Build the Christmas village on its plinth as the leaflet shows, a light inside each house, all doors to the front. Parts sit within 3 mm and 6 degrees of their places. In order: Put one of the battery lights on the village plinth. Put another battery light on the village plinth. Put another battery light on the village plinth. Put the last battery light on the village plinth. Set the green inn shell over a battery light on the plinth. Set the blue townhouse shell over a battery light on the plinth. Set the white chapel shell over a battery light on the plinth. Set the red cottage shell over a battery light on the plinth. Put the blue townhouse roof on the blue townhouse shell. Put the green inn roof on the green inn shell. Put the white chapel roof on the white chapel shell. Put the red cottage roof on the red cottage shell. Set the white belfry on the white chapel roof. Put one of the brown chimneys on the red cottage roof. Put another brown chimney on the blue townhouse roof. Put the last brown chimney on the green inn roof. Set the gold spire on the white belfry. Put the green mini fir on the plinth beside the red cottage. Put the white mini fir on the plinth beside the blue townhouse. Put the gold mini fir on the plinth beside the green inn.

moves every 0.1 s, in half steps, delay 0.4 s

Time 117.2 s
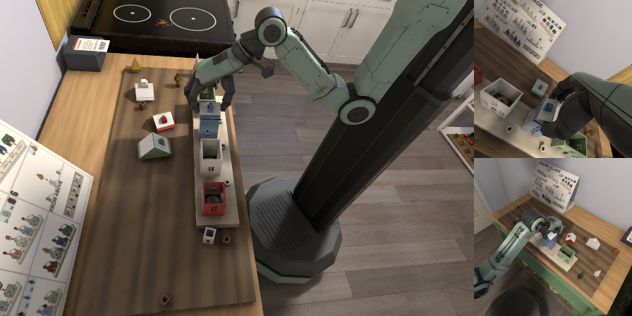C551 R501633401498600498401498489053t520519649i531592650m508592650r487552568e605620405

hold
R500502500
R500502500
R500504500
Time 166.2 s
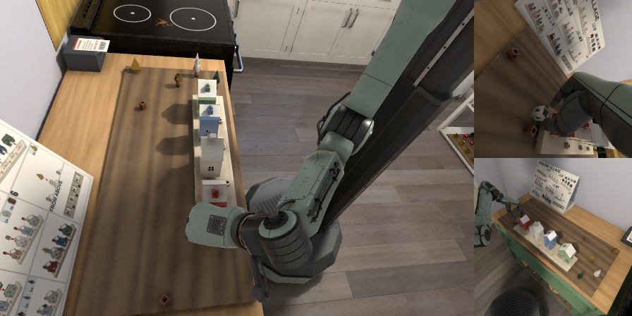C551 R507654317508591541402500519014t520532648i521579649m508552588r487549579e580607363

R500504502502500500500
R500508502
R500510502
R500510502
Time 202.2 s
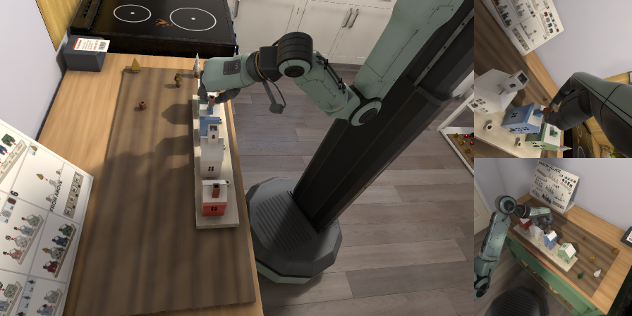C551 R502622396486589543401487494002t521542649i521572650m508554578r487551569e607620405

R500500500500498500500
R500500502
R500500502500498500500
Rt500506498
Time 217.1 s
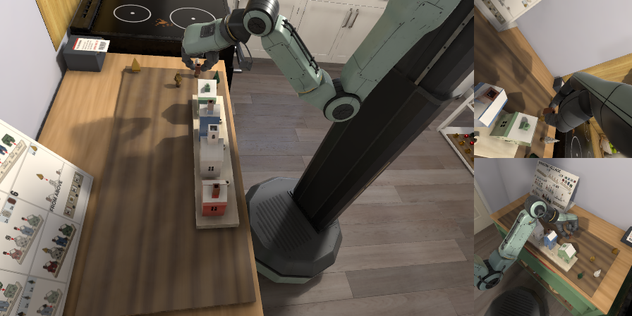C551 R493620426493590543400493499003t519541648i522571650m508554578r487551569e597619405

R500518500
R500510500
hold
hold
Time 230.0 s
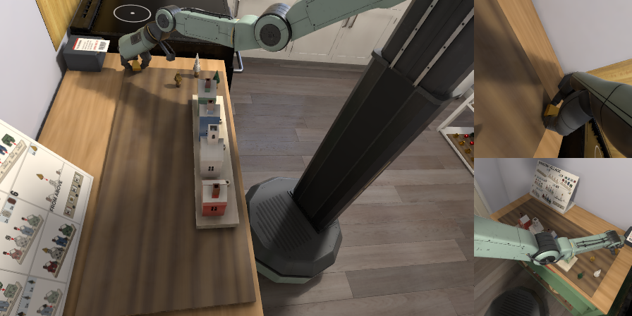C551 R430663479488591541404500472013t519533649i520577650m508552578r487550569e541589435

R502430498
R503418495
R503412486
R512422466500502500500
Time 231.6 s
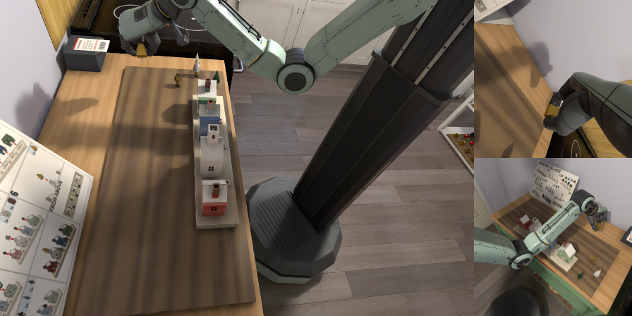C551 R449622436492591542402499482013t519533649i520577650m508554576r487552567e559607412

R537478410500506498500
R537478408500506498500
R536478406500506498500
R539480408498506500500
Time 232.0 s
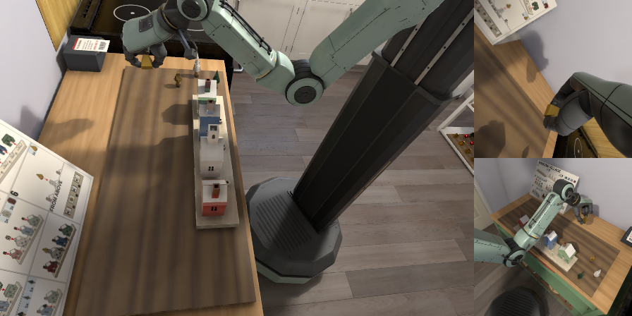C551 R457617416494590542401500486013t519533649i520577650m508554576r487552567e562609403

R544482414498506500500
R555486422500504498500
R571492432
R581498442
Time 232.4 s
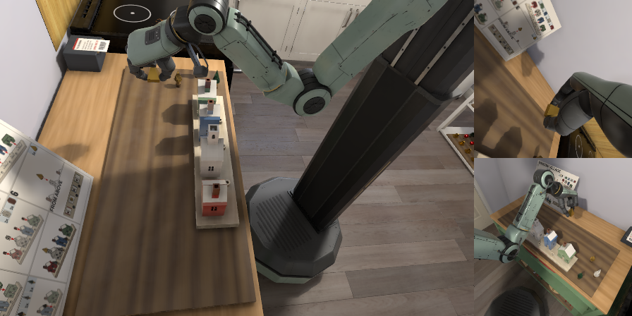C551 R465613397496591542400499491013t519533649i520577650m508554576r487552567e565610395

R585502450
R584504456
R579504460
R569506467
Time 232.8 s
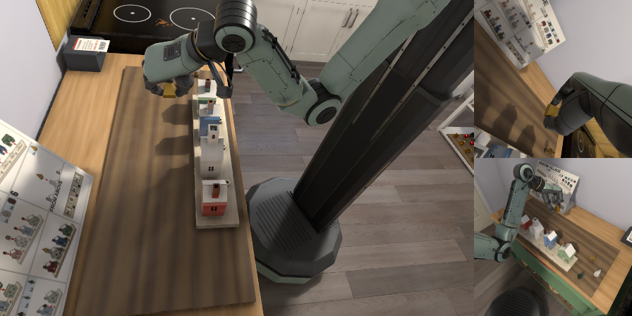C551 R480610382496591542400499493013t519533649i520577650m508554576r487552567e572612390

R558514472
R539522480
R519528490
R505528495
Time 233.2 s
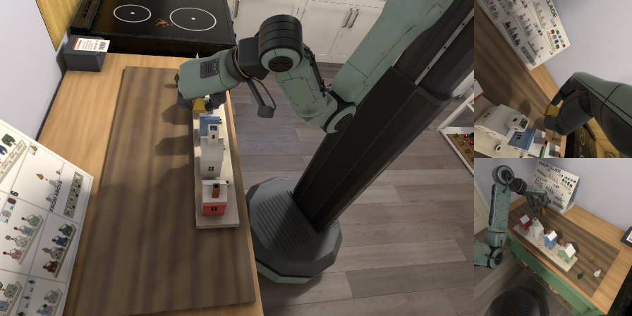C551 R498611373496591542400499493013t519533649i520577650m508554576r487552567e583616389

R500520498
R500510498
hold
hold
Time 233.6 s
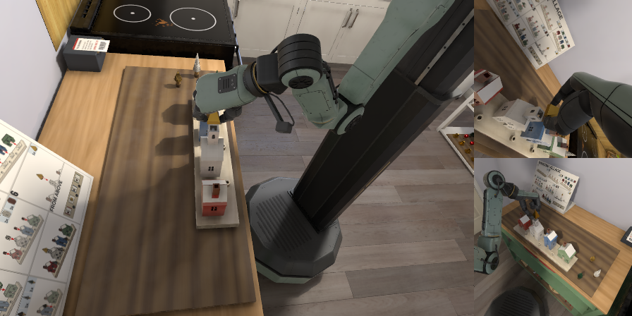C551 R503616370497590543400500493013t519533649i520577650m508554576r487552567e589617391

hold
Rt502509499
R500502500
R502502500
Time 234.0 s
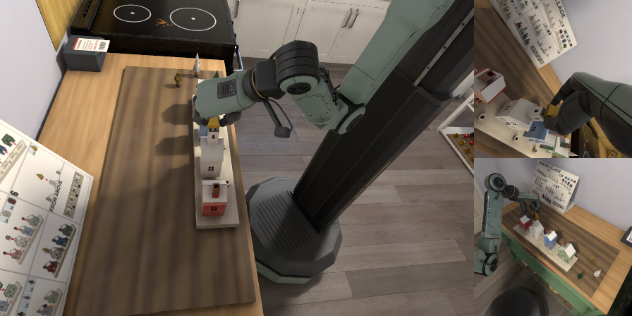C551 R503618370497591542400500493013t519533649i520577650m508554576r487552567e589617391

R502502500502500500500
R502502498
R502502498502500500500
hold
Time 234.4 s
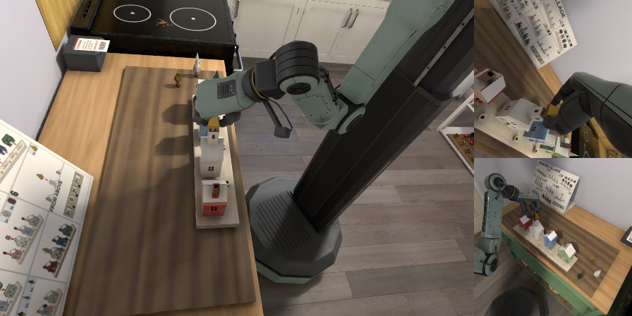C551 R503618370497591542400500493013t520533649i520577650m508554576r487552567e590617392

R502500500502500502500
R502502498
R502502498502500500500
R500502500502500500500
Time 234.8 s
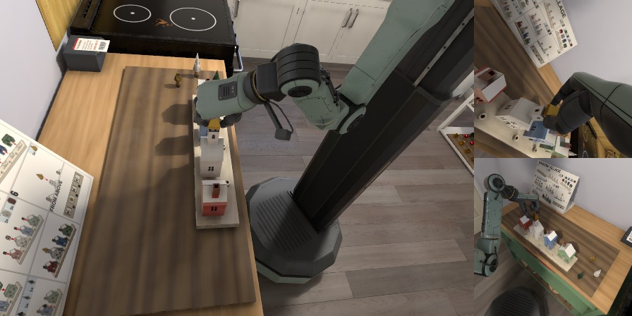C551 R504618370497590544400500493013t520533649i520577650m508554576r487552567e590618392

R500502500502500500500
R500502500502500500500
hold
R502500498502500502500
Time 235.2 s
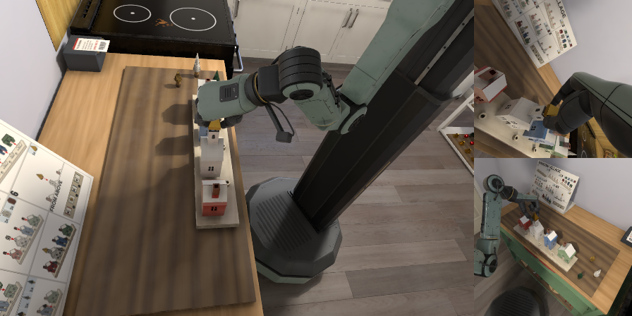C551 R504619370496589545400499493013t520533649i520577650m508554576r487552567e591618392

hold
R500500500502500500500
R500500500
hold
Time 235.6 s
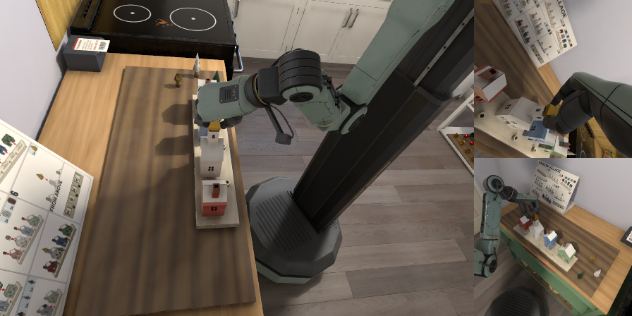C551 R504619370495589546400498493013t520533649i520577650m508554576r487552567e591618392

hold
Rt500509498
hold
R498498500
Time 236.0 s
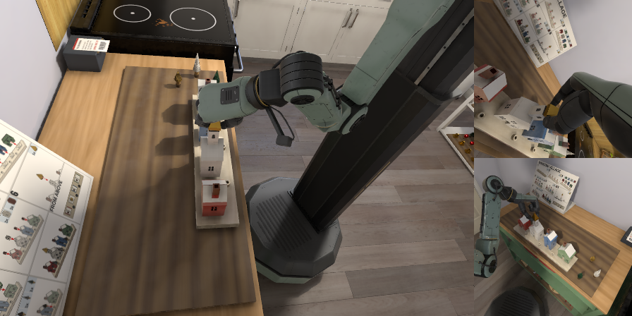C551 R504619370495588547400498493013t520533649i520577650m508554576r487552567e592618392

R498498498
R498500498500500498500
hold
R500498500
R500498500500498498500
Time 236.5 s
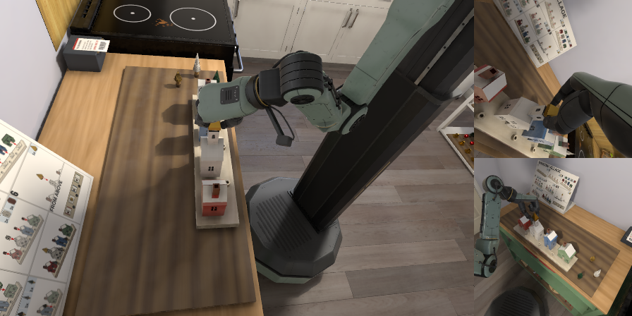C551 R504619369495588547400498493013t520533649i520577650m508554576r487552567e591618392

hold
hold
hold
R500500498498500498500
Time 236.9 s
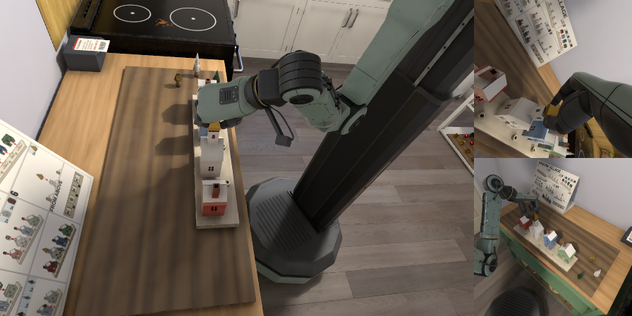C551 R504619369496588547400499492013t520533649i520577650m508554576r487552567e591618391

hold
hold
hold
hold
R500500500500500498500
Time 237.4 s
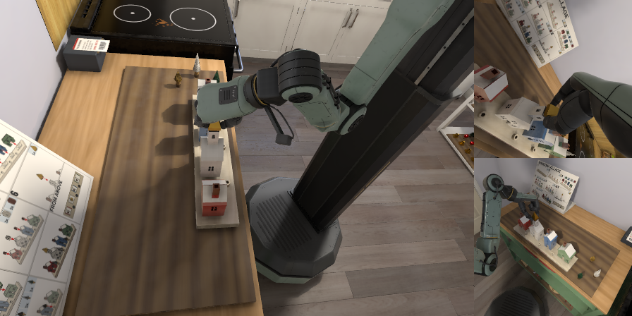C551 R504619369497588546400500492013t520533649i520577650m508554576r487552567e590617391

hold
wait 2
R500500498
R500502498
hold
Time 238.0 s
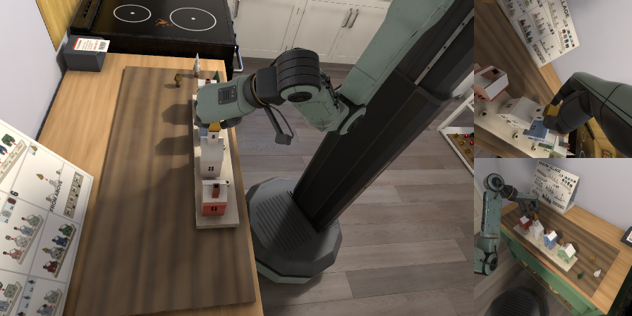C551 R504619369498588547400501492013t520533649i520577650m508554576r487552567e590617391

R500504500
hold
R502504500
R502504500
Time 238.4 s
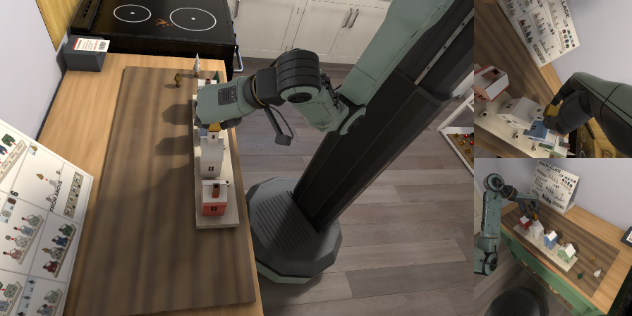C551 R504619369497588547400501492013t520533649i520577650m508554576r487552567e590617391

R500504500
R500504500
R500504500
R500504500
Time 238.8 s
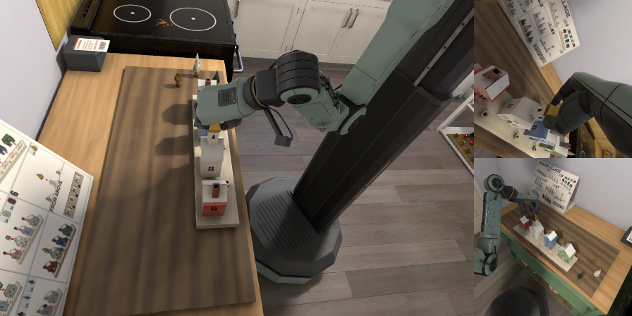C551 R504620369497588547400501492013t520533649i520577650m508554576r487552567e590618391

hold
R500500500
hold
hold
